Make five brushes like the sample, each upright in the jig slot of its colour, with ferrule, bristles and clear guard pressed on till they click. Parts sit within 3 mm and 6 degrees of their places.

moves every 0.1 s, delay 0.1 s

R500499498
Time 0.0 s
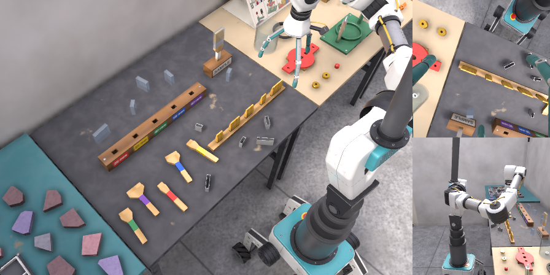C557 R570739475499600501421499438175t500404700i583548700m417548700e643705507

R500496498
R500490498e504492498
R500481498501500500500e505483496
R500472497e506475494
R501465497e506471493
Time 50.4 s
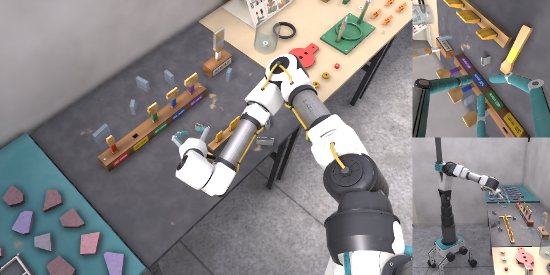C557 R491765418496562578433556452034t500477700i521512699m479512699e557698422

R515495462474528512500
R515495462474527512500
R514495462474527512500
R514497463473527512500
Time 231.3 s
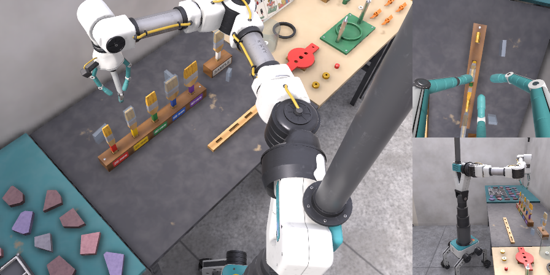C557 R433728432499600503455497589037t500475699i522513700m478513700e521674457

R460552503500482499500
R463563504500482500500
R466567503500482500500
R468567502500482500500e474520486
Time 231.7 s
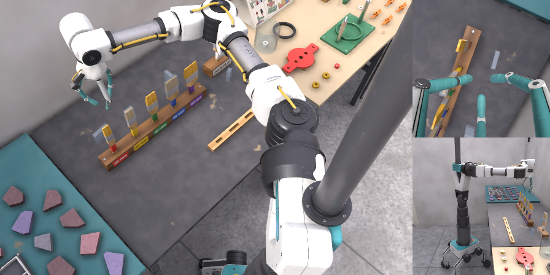C557 R419744433501600502438499578037t500475699i522513700m478513700e510677453

R470566501500483500500
R474563501500484501500
R481555501500487501500
R489545500500490501500
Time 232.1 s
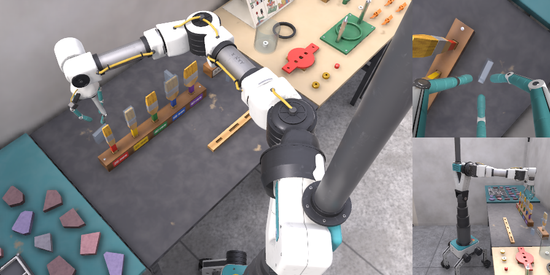C557 R410763434501600502425500567037t500475699i522513700m478513700e500684448

R495528500
R499514499
hold
hold
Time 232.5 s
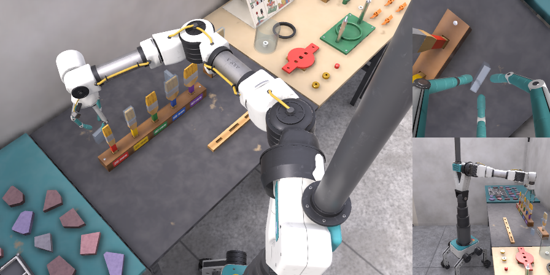C557 R407775435501600502420500560037t500475699i522513700m478513700e497688445

hold
hold
R501507500
R501516500
R501522500
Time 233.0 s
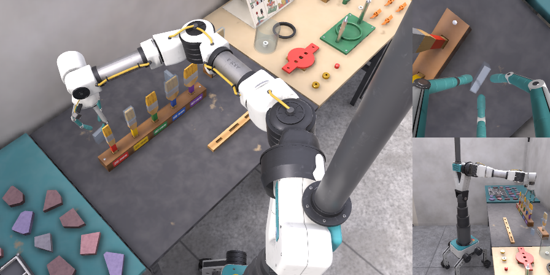C557 R407776435501600502420499560037t500475699i522513700m478513700e497689445

R500521499
R501518499
R500514499
R501511499e496503497
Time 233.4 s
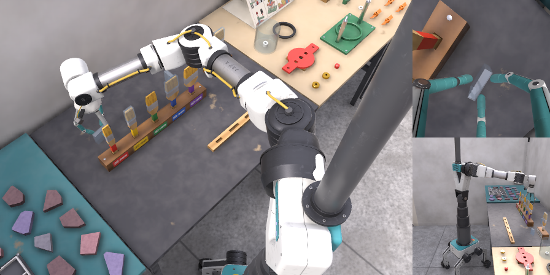C557 R407784435501600502420500560037t500475699i522513700m478513700e496692444

R501508499t500503500i497498500m503498500
R501504499t500505500i495497500m505497500
hold
Rt500505500i495497500m505497500
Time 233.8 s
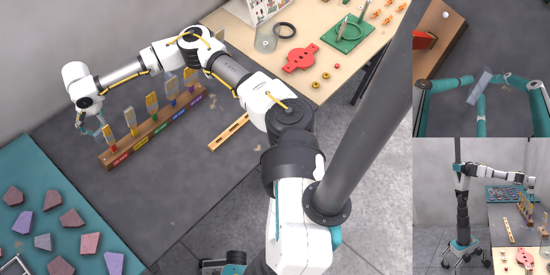C557 R407787435501600502420499560029t500479699i518511700m482511700e496692444

Rt500505500i495497500m505497500
Rt500505500i495497500m505497500
Rt500499500i499499500m505497500
Rt500499499m506496499
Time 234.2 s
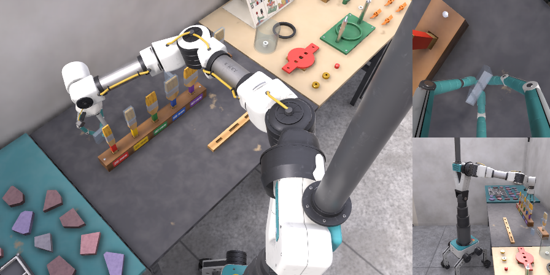C557 R407787435500600502420499560021t500483700i514509700m486509700e496693444

Rm506496499
R501498499t500502500i498499499m502498499
R501495499t500506499i493496497m506496497
R501489499t500507498i492495497m507495496
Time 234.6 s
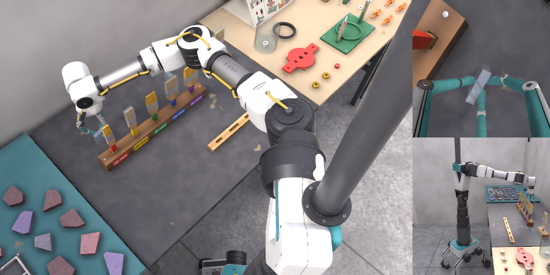C557 R407787435501600502420499560019t500481700i513507699m489507700e496693444

R501481499m507495497
R504467500t500506498i496497499
R510454502499501500500i497497499m504495498
R522444510
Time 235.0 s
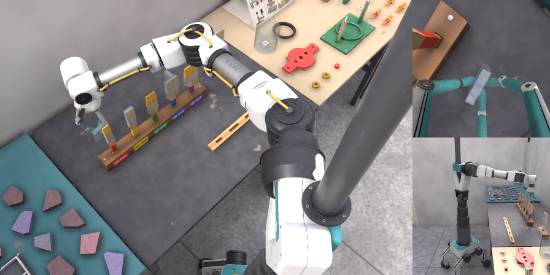C557 R407782435500600502420499560014t500482699i510506698m491507699e496691444

R536441518499502500500
R550444525500503499500
R559448529500503499500e555480526
R564453531500503499500e560481524
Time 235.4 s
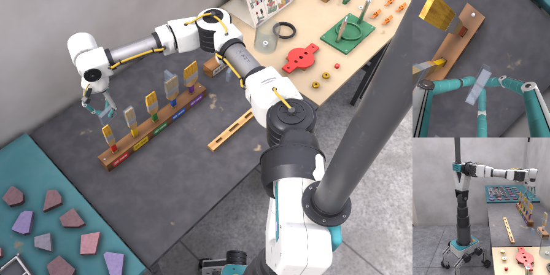C557 R419762441500600501421499562014t500482699i510506698m491507699e508684452

R566454533499503499500i497496499m504494499
R568456535499503499500
R568455536499503498500
R568456536500503498500
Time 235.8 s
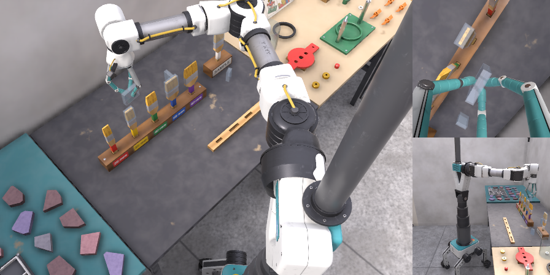C557 R440747453500600501424500564014t500482699i509506699m491506699e529679459

R567457536500503498500
R569462536500503499500
R570468536499503499500i498496499m503493498
R571479536499503499500
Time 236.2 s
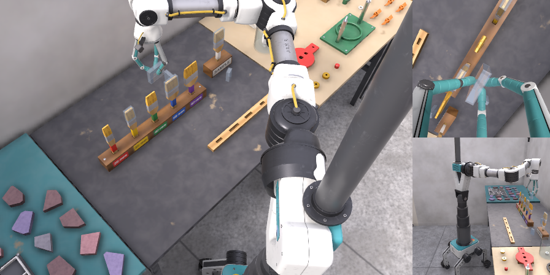C557 R462734466501600501426500567014t500482699i509506699m491506700e549676462

R569490533499503498500e557503493
R557504528500503498500
R543513520
R525513512
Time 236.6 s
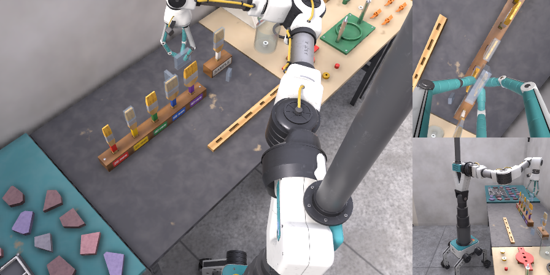C557 R483732476502600499428502570014t500481699i509506699m491506700e569677460

R512508505
R505502501
hold
Ri499496499
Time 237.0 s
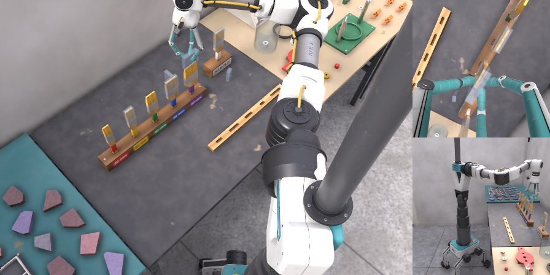C557 R487735479503600500428502570014t500481699i509506699m491506700e574677459

hold
R500499500
R499499501501499501500
R499501502501498501500
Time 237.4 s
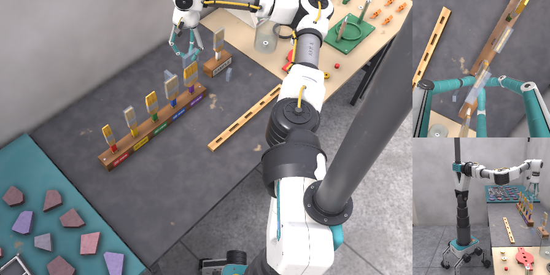C557 R488735479503600500428502570014t500481699i509506699m491506700e574677459

R500504501
R501507500
R501509499
R501512499
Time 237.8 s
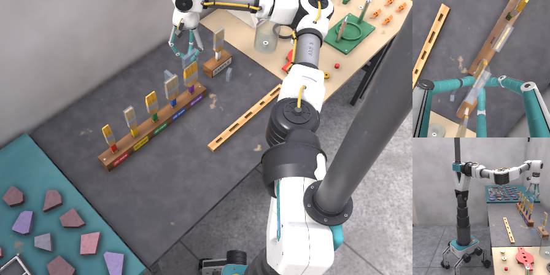C557 R487737480502600500427501569014t500481699i509506699m491506700e574677459

R501515498
R502517498
R502518498
R501517498
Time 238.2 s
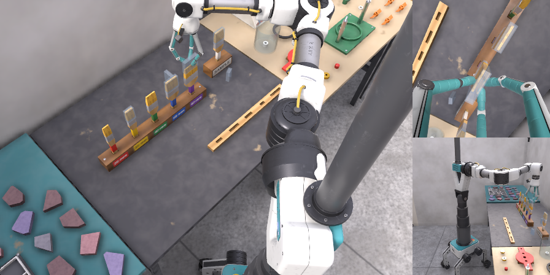C557 R487742480502600501427501569014t500481699i509506699m491506700e575676458

R501515499
R501512499
R501509499
R501506499
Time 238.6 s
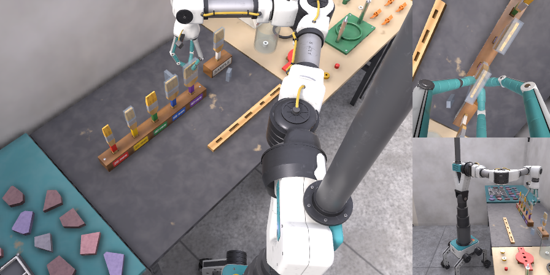C557 R487748480502600500427501569014t500481699i509506699m491506700e575676458

hold
Ri500496499
hold
hold
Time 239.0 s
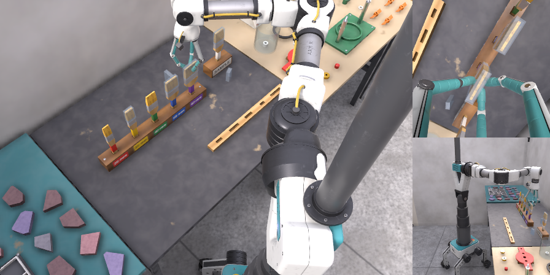C557 R487749480502600501427501569014t500481699i510505699m491506699e575676458

R501500498t500512497i493492497m509490495
R501501498501500501500t500518494i485487493m517485491
R501503498t500521493i482485491m519484489
R501504498m518484490
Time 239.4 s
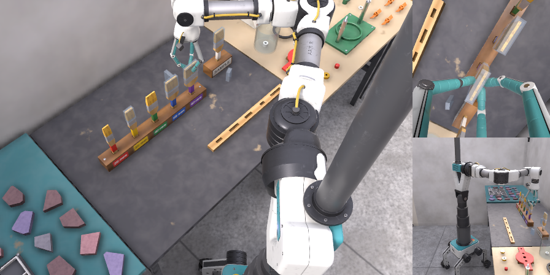C557 R487750480502600501427501569012t500481699i508504698m492505699e575676458

R501505498
R501506498i485486492m514484492e501504500
R501506498
hold
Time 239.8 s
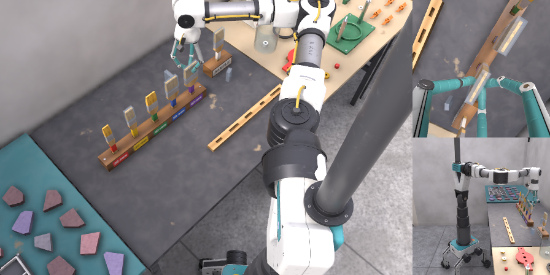C557 R487750480501600502427500569009t500482699i507504697m495504698e576676458

R501502499i487486492m513483492
R501497500
R501493500
R501491499i488485493m512483492
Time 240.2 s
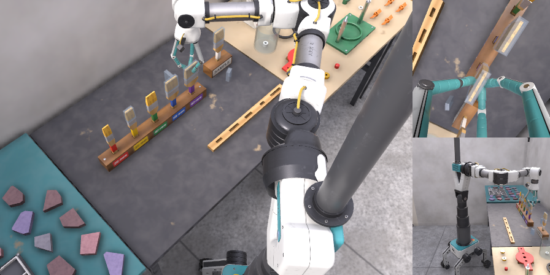C557 R487750480501600501427500569009t500482699i507504697m495504698e576677458

R500491498
hold
hold
hold
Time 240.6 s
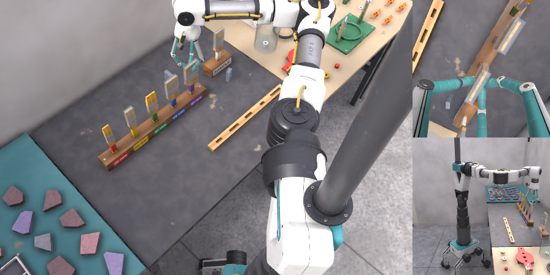C557 R487749480501600501427500569009t500482699i507504697m495504698e576677458

hold
R501498499i489485493m511482492
hold
R501502499
R501506498t500516495i492490495m509489495
R501506498t500505499i497496499m503495499
Rt500499500i501500500m499500500
